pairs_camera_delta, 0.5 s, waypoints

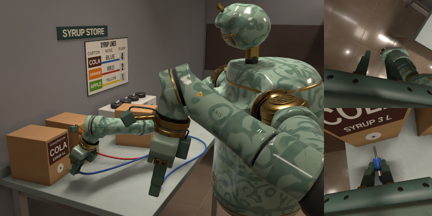R -324 232 1170, -45 80 39, 34 -25 91, 16. L -10 156 639, -20 93 31, 17 -28 94, 35. Base. Camera 1460, 1 -96 -28

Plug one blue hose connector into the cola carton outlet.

R: position x=-12 y=-4 z=+7 rotation rx=-0.1 ry=-0.2 rz=-0.4 grip=-16 | L: position x=+0 y=+0 z=-1 rotation rx=-0.2 ry=-0.1 rz=+0.1 | base forward=+0 left=+0 turn_left=+0.0
